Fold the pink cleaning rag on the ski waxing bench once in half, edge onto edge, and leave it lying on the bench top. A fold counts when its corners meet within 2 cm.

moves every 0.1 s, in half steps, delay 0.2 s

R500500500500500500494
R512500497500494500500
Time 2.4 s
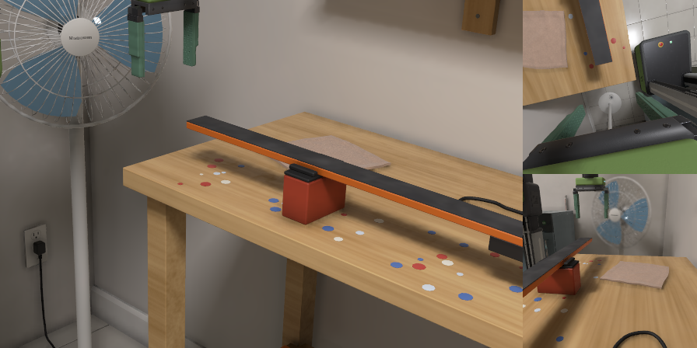C521 R463598627500600500432500427110e447531608

R533500493500484500490
R561500486500474500500
R582500482500464500491
R597500479500456500500
R604500477500452500491
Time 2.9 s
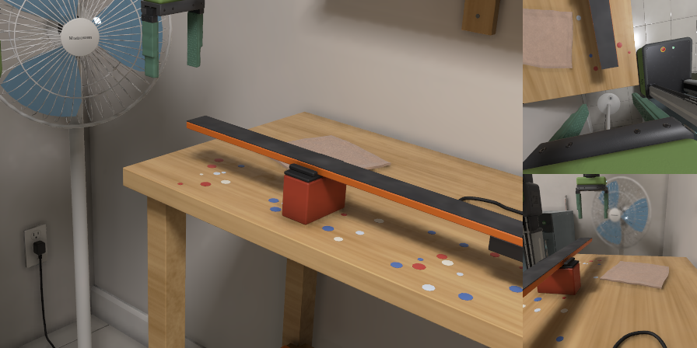C521 R470598625500600500441500419086e454531607

R607500476500452500500
R607500476501452498491
R607500476501452498500
R607500476501452498491
R607500476498452499500
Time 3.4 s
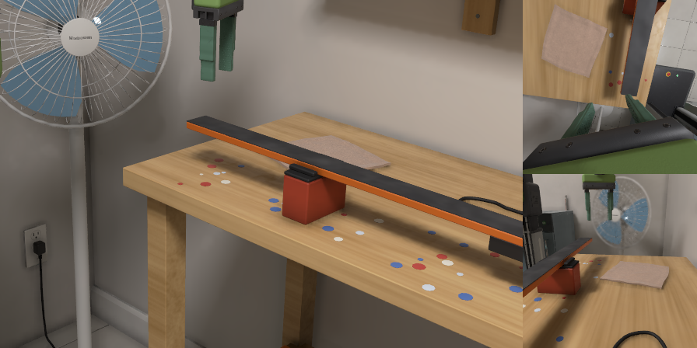C521 R491598621500600500470500405068e472531604

R607500476498452499491
R607500476498452499500
R607500476501452498491
R607500476501452498500
R607500476501452498494
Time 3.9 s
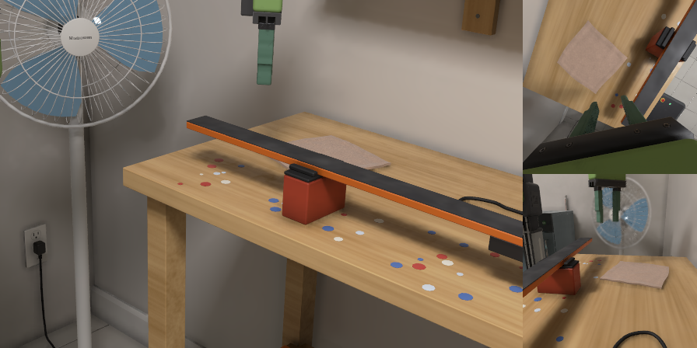C521 R512598617499600500502500400041e492531602

R607500476498452499500
R607500476498452499500
R603500478498452499500
R598500477501454498500
R586500480501460498500
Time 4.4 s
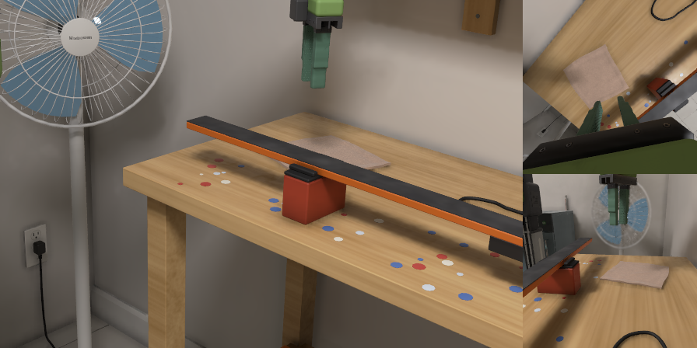C521 R532598612499600500534500406035e511531600

R571500484501468498500
R551500489500478500500
hold
hold
hold
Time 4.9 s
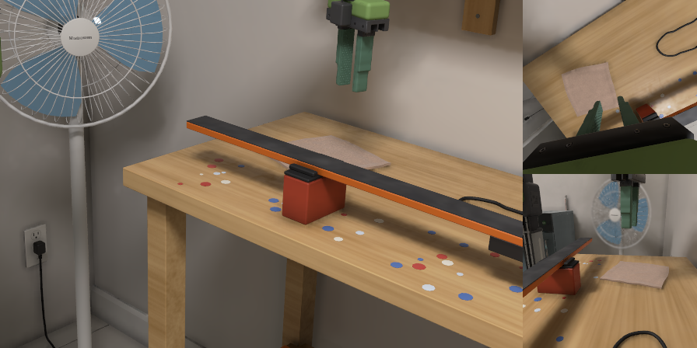C521 R546598610499600500553500415035e524531598

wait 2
R500504500
R500514500e497514500
R500530500e497530500
R500546500e497544500
R500562500e498554499
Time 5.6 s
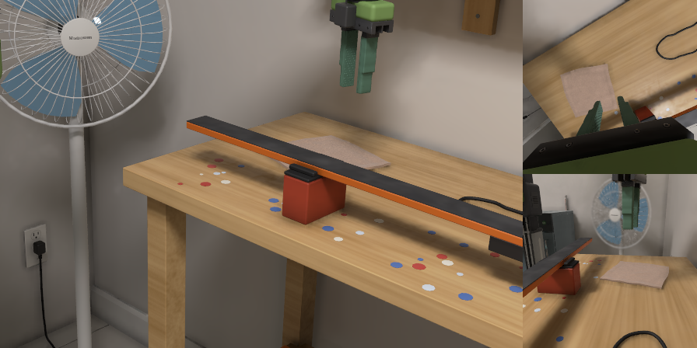C521 R546600610500600500553500416035e524533598

R500574500e498560499
R500576500e498562499
R501576498e498562499
R501574498e498562499
R501574498e498562499
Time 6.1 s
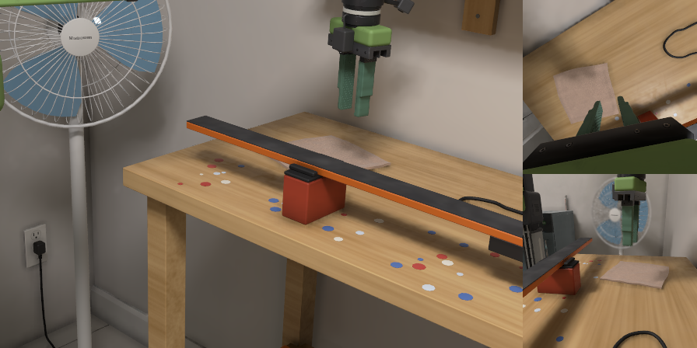C521 R546612610500600500553500415035e524544598

R500576500e497562500
R500576500e497562500
R500574500e497562500
R500570500e497562500
R500560500e497560500
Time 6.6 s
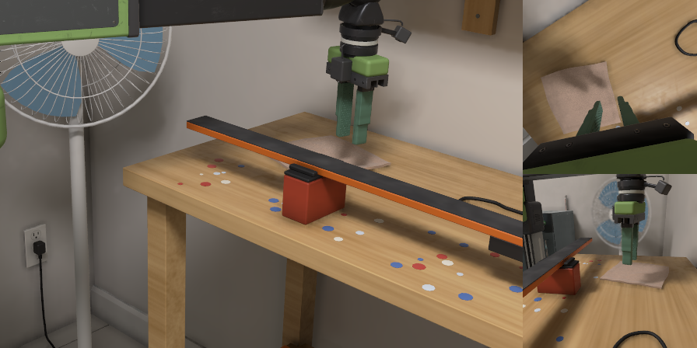C521 R546625609500600500553500415035e524557598

R500544500e497544500
hold
hold
hold
hold
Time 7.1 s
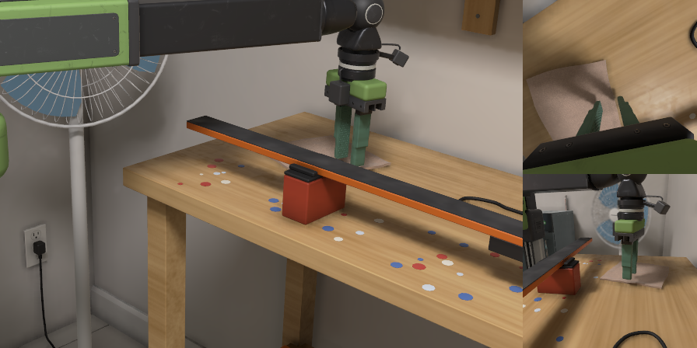C521 R546632610500600500553500415035e524565598

hold
R500508500e498508499
R500518500e498520499
R500528500e498528499
R500526500e498526499
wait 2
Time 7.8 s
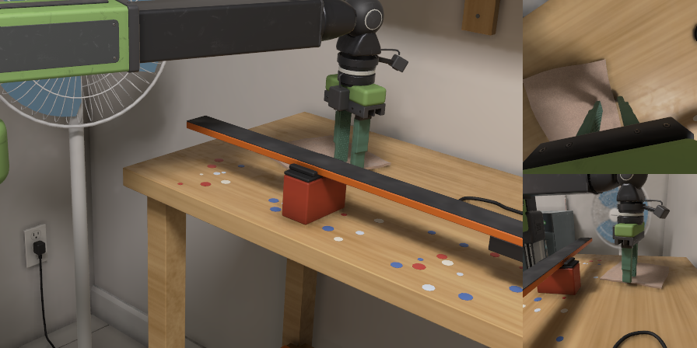C521 R546635610500600500553500415035e524568598

hold
hold
hold
R501502498
R501504498
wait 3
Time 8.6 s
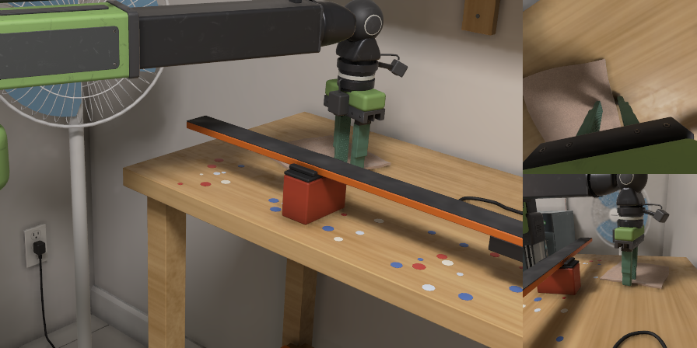C521 R546636610499600500553500415035e524569598

R499502502498500499493
R496502505498500499486
R495502506
R497502508498500499490
R494502511500500500490
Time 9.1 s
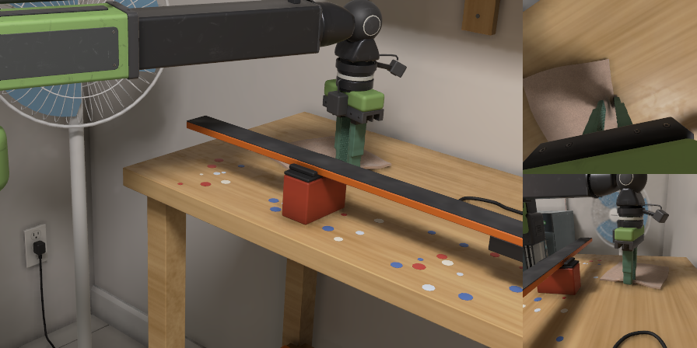C521 R546636610500600500553500415020e524569598

R495502509498500499494
R494502511500500500495
R495502509
R495502509
hold
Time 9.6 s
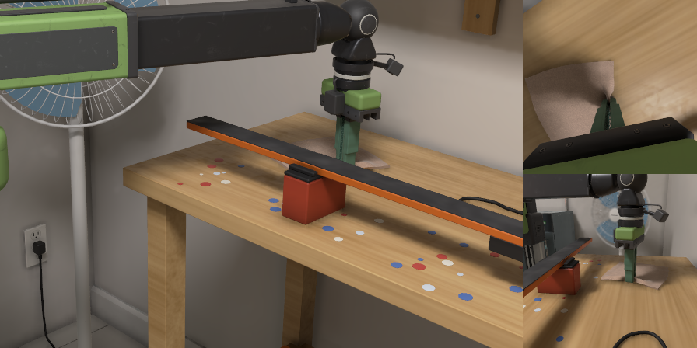C521 R545636611500600500553500415005e523569599

R498502506500498500490
hold
hold
hold
R499500504488500493500
R499498504475500486500
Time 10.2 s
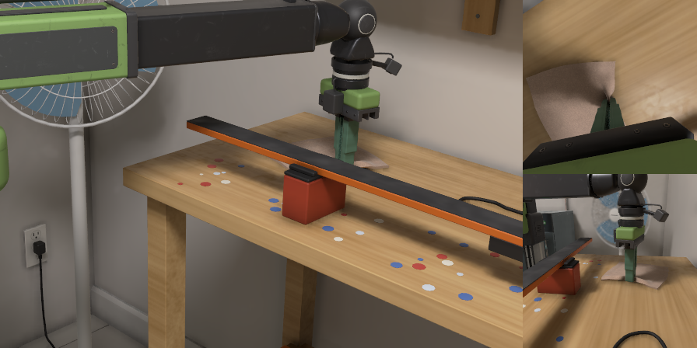C521 R544636612501600500554500416004e522569600

R498492506464500478500
R497484508460500474500
R493474512456500471500
R489464517455500470500
R484456523455500470500
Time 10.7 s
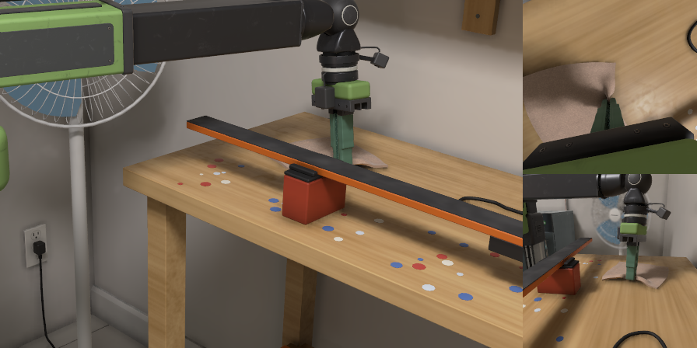C521 R544635613513597480552476418004e514569612

R481450531456500471500
R475446539458500473500
R470444545461500475500
R465446552466500479500
R463454558472500484500
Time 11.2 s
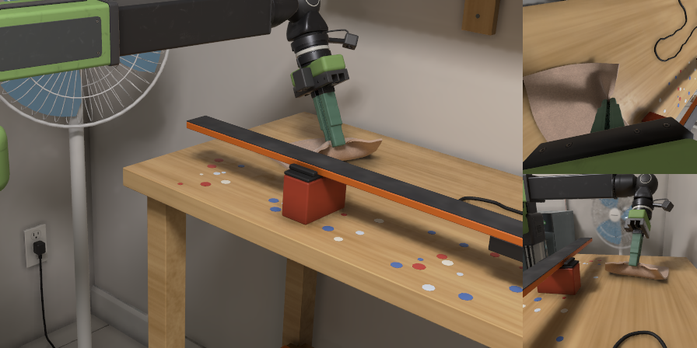C521 R540626619530584454544445429004e501570633

R463474558486500492500
R464496556497500500500
R467520550513500510500
R471538544523498516500
R478548536531498519500
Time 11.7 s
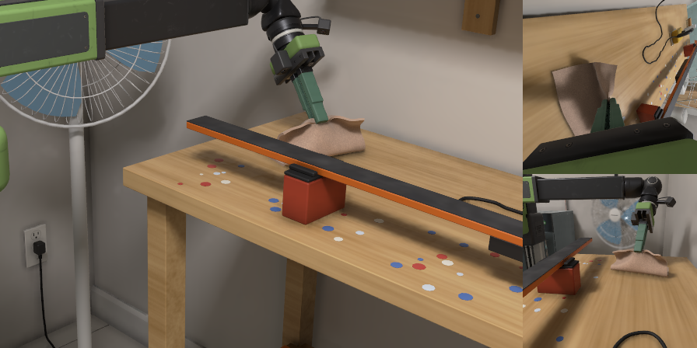C521 R533621630535577447541436435004e493570647

R483552525536500522500
R489550517537500524500
R493544510537500524500
R496530505528500519500
hold
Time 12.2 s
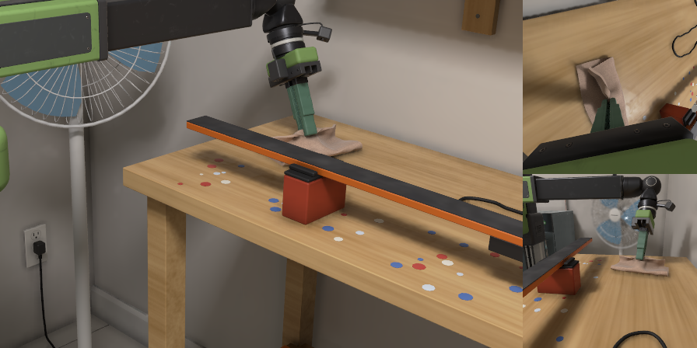C521 R530630635523591465549458424004e496570641

hold
hold
hold
hold
R500494500496498492536
R500488500492498484500
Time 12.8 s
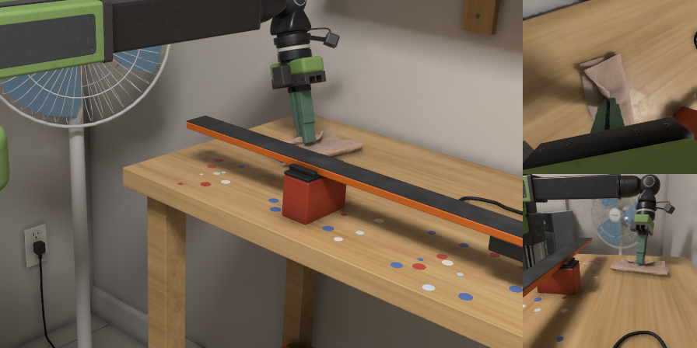C521 R529633635518594472551466421004e499569637

R500486500492498484500
hold
R501496498507498488500
R500498500516496482500
R500498500518496483500
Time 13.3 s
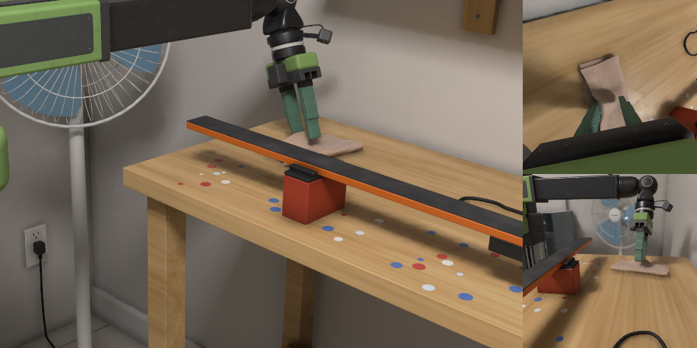C521 R529631635525592469549460423040e494569638

R500498500511496489500
hold
hold
hold
hold
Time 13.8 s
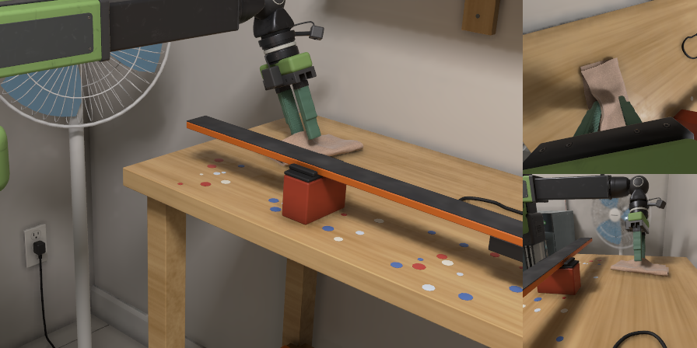C521 R529631635533591477548462421040e489569633

R500496500
R500484500e500484500
R500466500e500466500
R500446500e499452502
R500430497e495442504
R501426498e495438504
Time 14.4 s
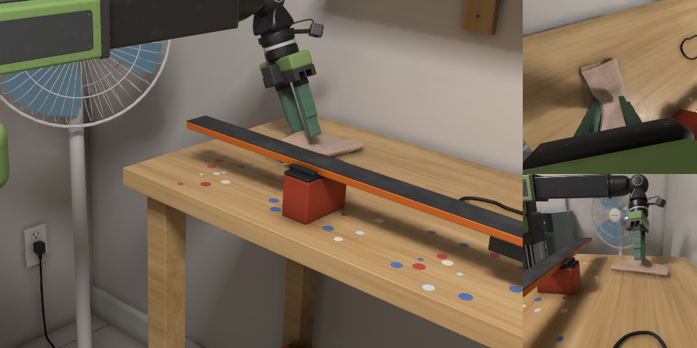C521 R529628635534591477548462421040e489566633

R500424500e495438504
R500428500e498438503
R500432500e500438500
R500446500e508442496
R501464498e508460496
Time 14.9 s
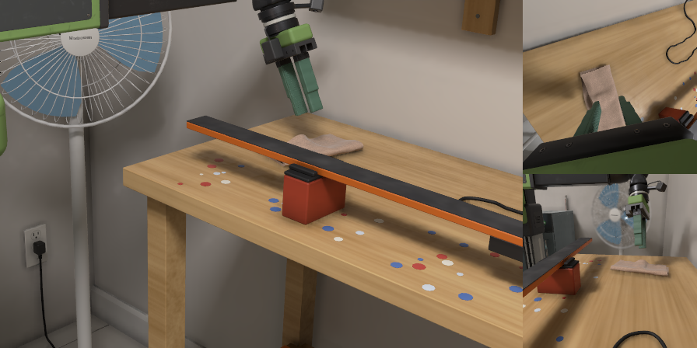C521 R529615635535591476547461421040e488553634

hold
hold
hold
hold
hold
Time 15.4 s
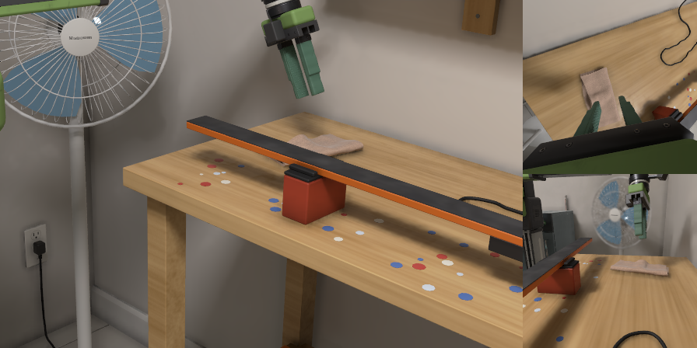C521 R529609635534591477548462421040e489548633

hold
hold
hold
hold
hold
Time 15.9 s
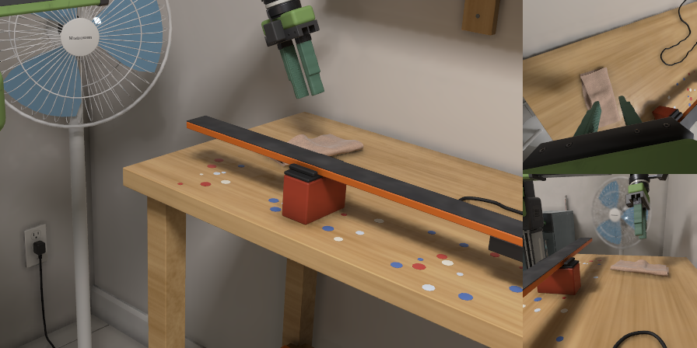C521 R529609635534591477548462421040e489548633

hold
hold
hold
hold
hold
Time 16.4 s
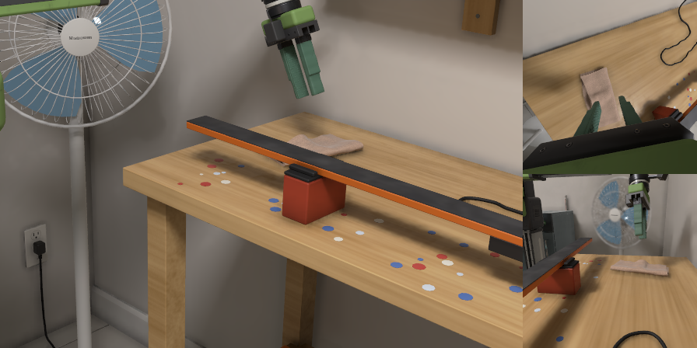C521 R529609635534591477548462421040e489548633

done
